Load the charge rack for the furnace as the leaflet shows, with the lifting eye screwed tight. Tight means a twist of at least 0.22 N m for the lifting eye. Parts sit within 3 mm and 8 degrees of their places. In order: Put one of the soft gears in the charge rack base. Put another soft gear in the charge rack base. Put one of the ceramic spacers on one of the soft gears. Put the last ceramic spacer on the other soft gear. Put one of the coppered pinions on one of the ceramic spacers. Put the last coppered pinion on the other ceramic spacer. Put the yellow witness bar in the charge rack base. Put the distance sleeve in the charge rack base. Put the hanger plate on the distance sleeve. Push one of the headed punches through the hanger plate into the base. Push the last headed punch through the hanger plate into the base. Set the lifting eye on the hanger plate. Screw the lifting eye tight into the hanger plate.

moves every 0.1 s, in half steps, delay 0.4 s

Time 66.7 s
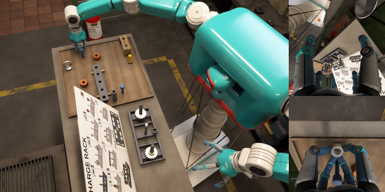C558 R422742475499600500589500454017t500476623i526500622m500506623r494500622e493673487 L566704306466592520520528406126t500573623i573500623m500427623r427500623e647629268

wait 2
R503484501
R504468502
R499448503
R497434502
R498420501
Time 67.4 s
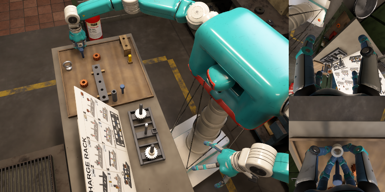C558 R422741475500600500589500454017t500476623i526500622m500506623r494500622e493673486 L566704306466592520520528406126t500573623i573500623m500427623r427500623e647629268

R504414495
R517418481
R531430466
R544454449501500497500
R553474437i482501492
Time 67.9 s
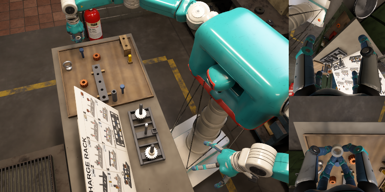C558 R422726475499600500589500454017t500476623i526500622m500506623r494500622e493667488 L566704306466592520520528406126t500573623i573500623m500427623r427500623e647629268

R556488433
R557494435t500512495i480501491m500481487r518500488
R555496436t500511495i482501492m500482488r517500489
R554496434i482501492
R554496434i482501492
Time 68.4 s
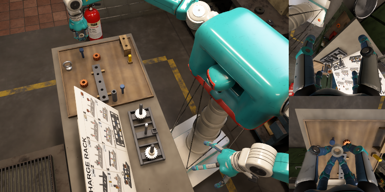C558 R432713463500600500589500454017t500476623i526500622m500506623r494500622e497659494 L566704306466592520520528406126t500573623i573500623m500427623r427500623e647629268

R556496433i482501492
R555494431i482501492
R553494432i482501492e492492482
R556492433i482501492
R559488434i482501492
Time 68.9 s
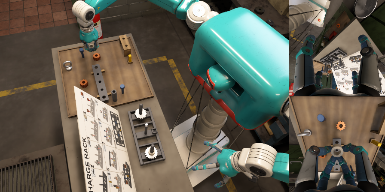C558 R448713443500600500589500454017t500476622i525500622m500506623r494500622e498657496 L566704306466592520520528406126t500573623i573500623m500427623r427500623e647629268

R560486433i482501492
R560488433i482501492
R560490433i482501492
R558492432i482501492
R556492433i482501492
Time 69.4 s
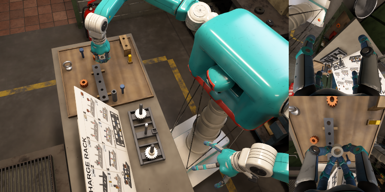C558 R462712427500600500589500454017t500476622i525500622m500506623r494500622e496656491 L566704306465592520519528406126t500573623i573500623m500427623r427500623e647630268

R556490433i482502492
R559492434i482502492
R559494434i482502492
R557494435t500511496i482502492
R555496436i482502492
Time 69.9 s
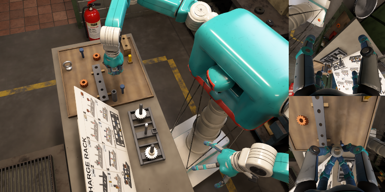C558 R478710406500600500589500454017t500476622i525500622m500506623r494500622e490657478 L566704306466592520520528406126t500573623i573500623m500427623r427500623e647630268

R553496437i482502492
R554494434i482502492
R552492435i482502492
R550496439i482502492
R543502450i482502492
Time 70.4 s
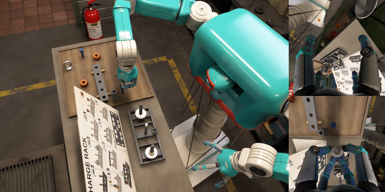C558 R492709390500600500589500454017t500476623i525500622m500506623r494500622e487658464 L566704306466592520520528406126t500573623i573500623m500427623r427500623e647630268

R533510460i482502492
R520516475i482502492
R511518487498500501500i482502492
R506516494i482502492
R503512498i482502492
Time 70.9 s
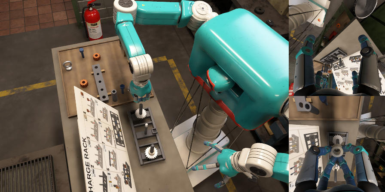C558 R504710374500600500589500454017t500476623i525500622m500506623r494500622e487658446 L566704306466592520520528406126t500573623i573500623m500427623r427500623e647630268

R500508500i482502492
R501504502i482502492
R501500502i482502492
Ri482502492
Ri482502492
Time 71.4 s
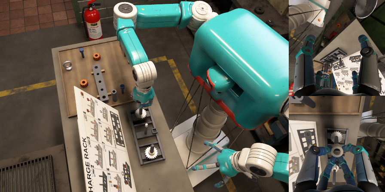C558 R506715371500600500589500454017t500476623i525500622m500506623r494500622e487661441 L566704306466592520520528406126t500573623i573500623m500427623r427500623e647630268

Ri482502492
Ri482502492
R500500500i482502492
R500504500i482502492
R501506502i482502492
R501508502i482502492
R501508502i482502492
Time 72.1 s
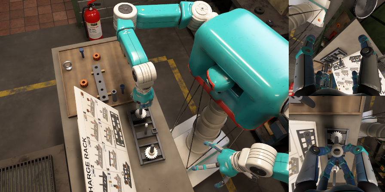C558 R506716371500600500589500454017t500476623i525500622m500506622r494500622e487662442 L566704306466592520520528406126t500573623i573500623m500427623r427500623e647630268

R501508502i482502492
R501508502i482502492
R501508502i482502492
R501508502i482502492
R501508502i482502492
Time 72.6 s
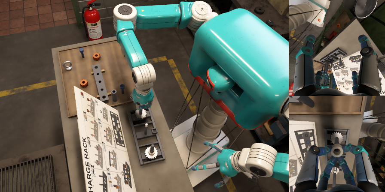C558 R506718372500600500589500454017t500476623i525500622m500506622r494500622e487663442 L566704306466592520520528406126t500573623i573500623m500427623r427500623e647630268

R503508501i482502492
R503508501i482502492
R503508501i482502492
R503508501i482502492
R503508501i482502492
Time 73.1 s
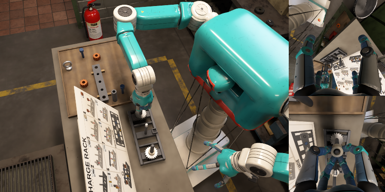C558 R506721372500600500589500454017t500476623i525500622m500506622r494500622e487665442 L566704306466592520520528406126t500573623i573500623m500427623r427500623e647630268

R501508502i482502493
R501508502i482502493
R501506502i482502493
R500506500i482502492
R500508500i482502492
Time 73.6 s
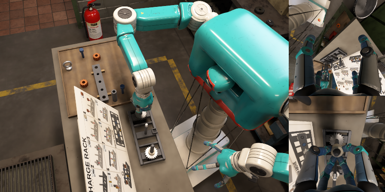C558 R506724372500600500589500454017t500476623i525500622m500506622r494500622e487667442 L566704306466592520520528406126t500573623i573500623m500427623r427500623e647630268

R501510502i482502492
R503508501i482502492
R502508499i482502492
R500508500i482502492
R501508502i482502492
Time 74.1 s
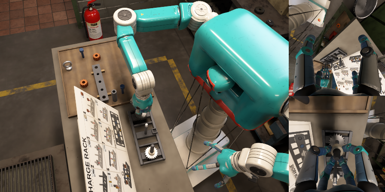C558 R506728372500600500589500454017t500476623i525500622m500506622r494500622e487669442 L566704306466592520520528406126t500573623i573500623m500427623r427500623e647630268

R503508501i482502492
R502508499i482502492
R502508499i482502492
R503506501i482502492
R501506502i482502492
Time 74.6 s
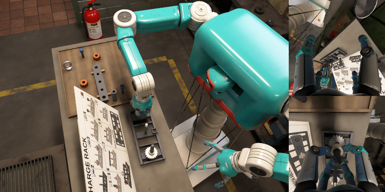C558 R506731372500600500589500454017t500476623i525500622m500506622r494500622e487671441 L566704306466592520520528406126t500573623i573500623m500427623r427500623e647630268

R500506500i482502492
R500508500i482502492
R500508500i482502492
R500508500i482502492
R500508500i482502492
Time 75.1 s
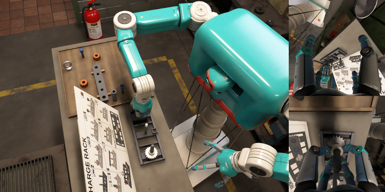C558 R506734371500600500589500454017t500476623i525500622m500506622r494500622e487672441 L566704306466592520520528406126t500573623i573500623m500427623r427500623e647630268

R501506502i482502492
R501504502i482502492
Ri482502492
Ri482502492
R503496501i482502492
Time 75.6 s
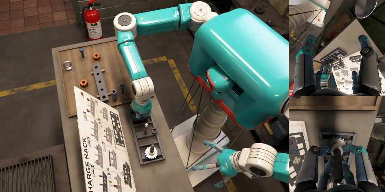C558 R506737371500600500589500454017t500476623i525500622m500506622r494500622e487674441 L566704306466592520520528406126t500573623i573500623m500427623r427500623e647630268

Ri482502492
Ri482502492
R501496502i482502492
Rt500507498i490501497m500490495r510500495
R501498502t500501500i499500500m500499500r501500500
Rt500499500i501500500m500501500r499500500
R501498502t500498499i502500499m500502499r498500499
Rt500496500i503500500m500503499r497500499
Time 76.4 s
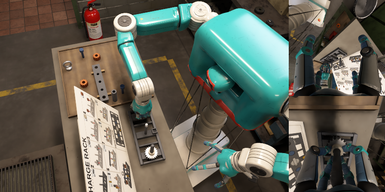C558 R506738371500600500589500454017t500476623i525500622m500506622r494500622e487674441 L566704306466592520520528406126t500573623i573500623m500427623r427500623e647630268

Rt500493500i507500500m500510500r490500500
Rt500485500i515500501m500526501r474500501
Rt500490500i512500501r475500501
Rt500496500i506500500m500518500
Rt500503500i499500500
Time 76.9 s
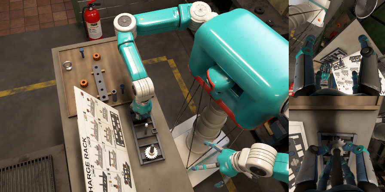C558 R506738371500600500589500454024t500472623i528500622m500510623r491500622e487674441 L566704306466592520520528406126t500573623i573500623m500427623r427500623e647630268

R501490502i496500500e501488497
R501476502i496500500m500502500
R502456499
R502438499
R502418499
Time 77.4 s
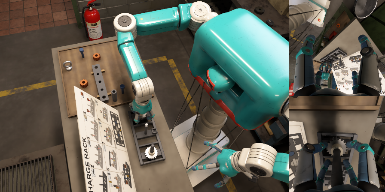C558 R506738372500600500589500454058t500462623i539500623m500534623r466500623e487674441 L566704306466592520520528406126t500573623i573500623m500427623r427500623e647630268

R503402501502500499500
R496402509
R483414526500502500500
R469440550500504500500
R453470574500504500500
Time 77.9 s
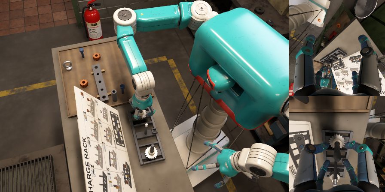C558 R506723371500600499589500454058t500464623i536500623m500535623r465500623e487664441 L566705306466592520520528406126t500573623i573500623m500427623r427500623e647630268

R443492586500504500500
R444500590502504499500
R445500589503506501500
R446502587501506502500
R445502585500504500500
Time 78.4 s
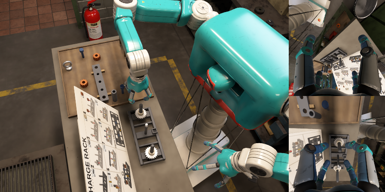C558 R499708381500600500588500452058t500464623i536500623m500535623r465500623e487657453 L567704306466592520519528406126t500573623i573500623m500427623r427500623e647630268

R441502585500504500500
R441500585500506500500
R443500586
R444500588500504500500
R442500584500506500500
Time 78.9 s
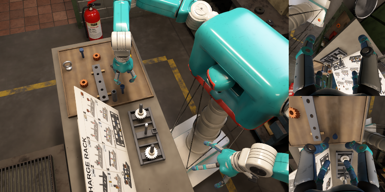C558 R484709405500600500585500448058t500464623i536500623m500535623r465500623e490656477 L567704306466592520520528406126t500573623i573500623m500427623r427500623e647630268

R442500584501506502500
R446498587501504502500
R447498588500504500500
R442498587500506500500
R441506585501506502500e514492517
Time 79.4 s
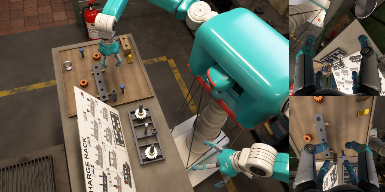C558 R468710428501600500583499444058t500464623i536500623m500535623r465500623e497655494 L567704306466592520520528406126t500573623i573500623m500427623r427500623e647630268

R447516579501504502500
R457530569500504500500
R470552552
R481564532
R491564512
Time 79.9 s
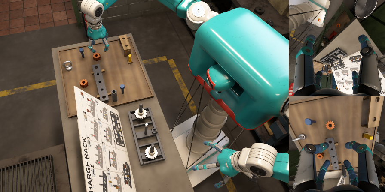C558 R453711451500600500580500440058t500464623i536500623m500535623r465500623e503653502 L567704306466592520520528406126t500573623i573500623m500427623r427500623e647630268

R497554502
R500542500501502502500
R501530502
R503520501
R501512502
